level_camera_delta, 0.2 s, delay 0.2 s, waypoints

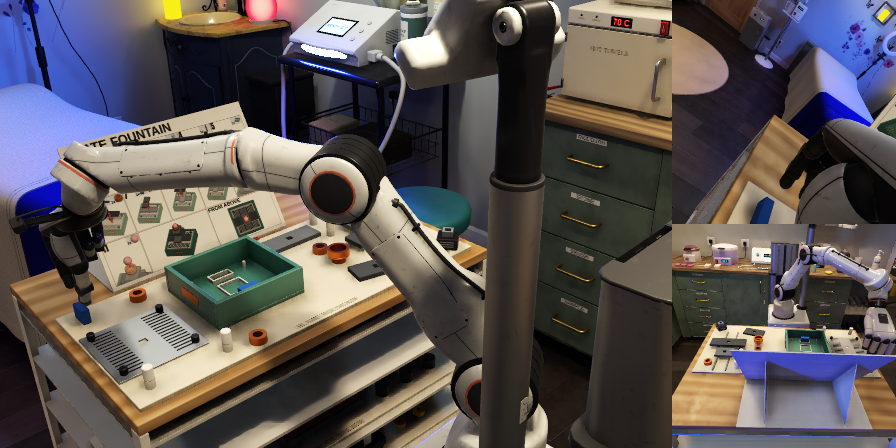R -498 661 1157, 0 100 3, -62 -2 79, 30, tips 21 31 176, 21 103 178, 9 61 105, -14 57 94, -31 56 84. Base. Camera 740, -2 43 90, 100 5 0

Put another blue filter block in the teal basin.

R498509500499497502501t500500500i500499500m500500499r500500500l500500500 B500500500
